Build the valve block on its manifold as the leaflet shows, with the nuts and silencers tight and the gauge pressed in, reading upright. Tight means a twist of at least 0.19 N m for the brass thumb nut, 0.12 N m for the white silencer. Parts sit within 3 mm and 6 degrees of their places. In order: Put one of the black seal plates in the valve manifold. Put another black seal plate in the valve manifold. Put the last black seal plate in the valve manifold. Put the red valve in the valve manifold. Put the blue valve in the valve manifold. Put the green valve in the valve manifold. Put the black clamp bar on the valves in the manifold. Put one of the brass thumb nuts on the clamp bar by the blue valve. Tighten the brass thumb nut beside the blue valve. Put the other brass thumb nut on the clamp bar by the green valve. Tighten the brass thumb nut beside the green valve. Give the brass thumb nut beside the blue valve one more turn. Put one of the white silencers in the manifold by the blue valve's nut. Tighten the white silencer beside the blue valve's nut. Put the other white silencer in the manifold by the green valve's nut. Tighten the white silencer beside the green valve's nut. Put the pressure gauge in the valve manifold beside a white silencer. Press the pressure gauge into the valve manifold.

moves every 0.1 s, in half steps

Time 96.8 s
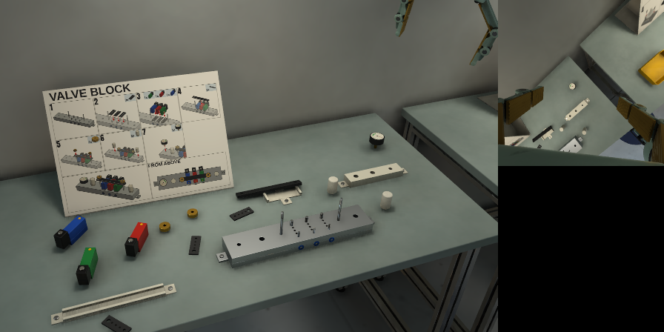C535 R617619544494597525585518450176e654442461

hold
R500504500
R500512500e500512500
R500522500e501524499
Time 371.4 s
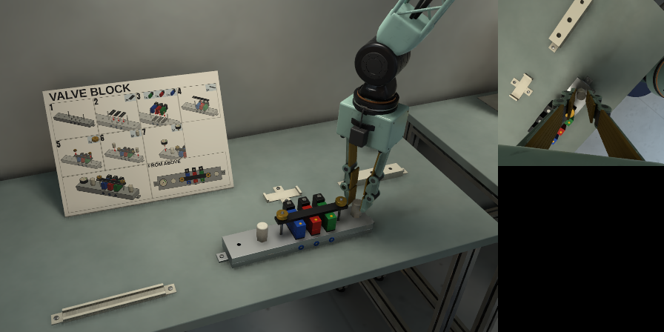C535 R566682477500600499577500436029e619496445

R501500501501420501500
R503500500501430501500
R501500499500460500500
hold
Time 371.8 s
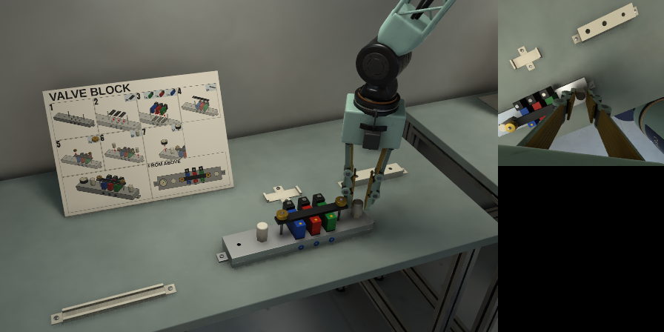C535 R567682477500600500598500480029e619496445

hold
R500500500500502500471
hold
hold
hold
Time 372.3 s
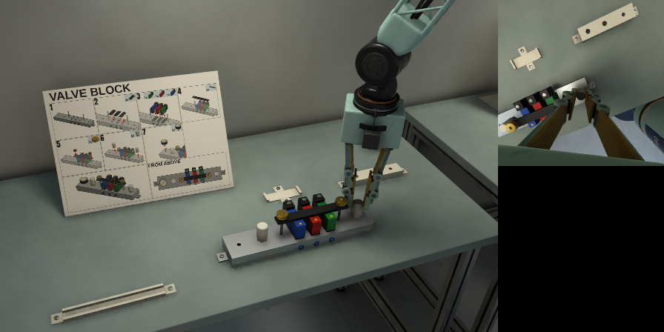C535 R567682477500600500598500479024e619496445

hold
hold
R500500500500510500500
R500500500500542500500
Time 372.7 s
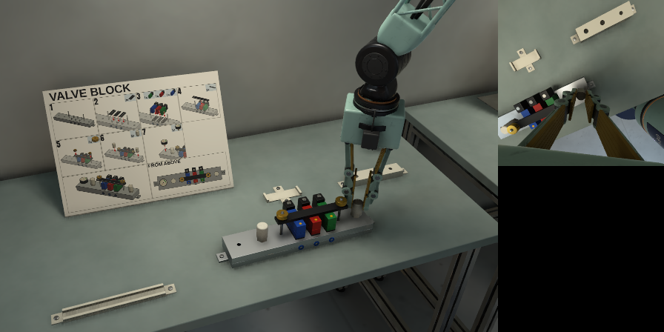C535 R567682477500600500596500472023e619496445

R500500500500568500500
R500500500500578500500
R500500500500580500500
R500500500500580500500
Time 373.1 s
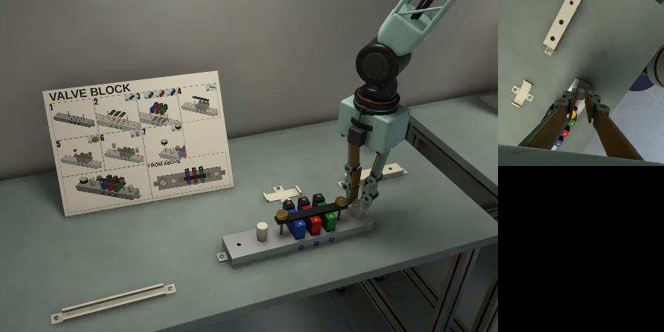C535 R567682477500600500563500422023e619496444

R500500500500580500500
R500500500500580500500
R500500500500580500500
R500500500500580500500
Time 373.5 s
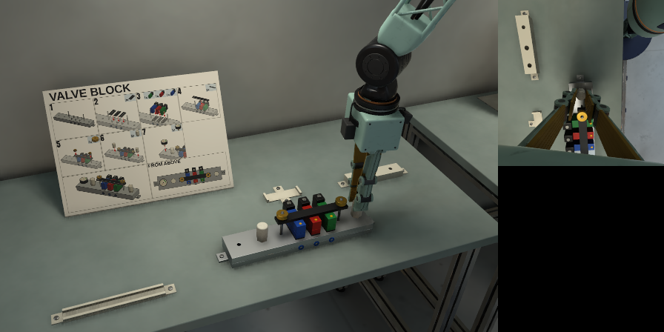C535 R566682477500600500506500400023e619496444

R500500500500580500500
R500500500500580500500
R500500500500580500500
R500500500500574500510
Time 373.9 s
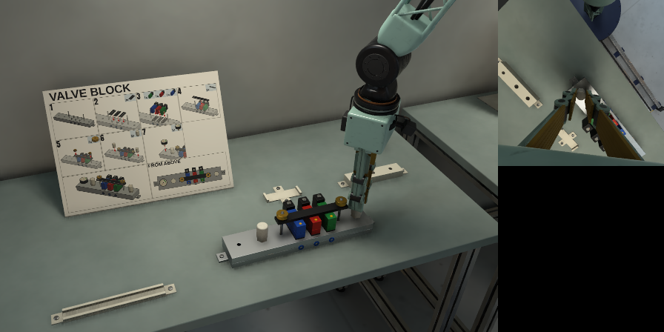C535 R566682477500600500448500415023e619496444

R500500500500546500505
R500500500500516500500
hold
hold
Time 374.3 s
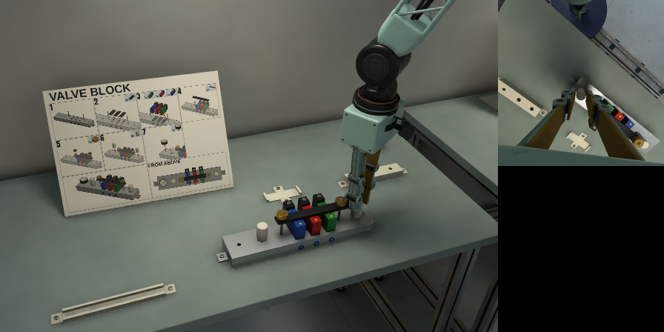C535 R566682477500600500437500423029e619496444

hold
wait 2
R500500500500466500500
R500500500500432500500
R500500500500420500500
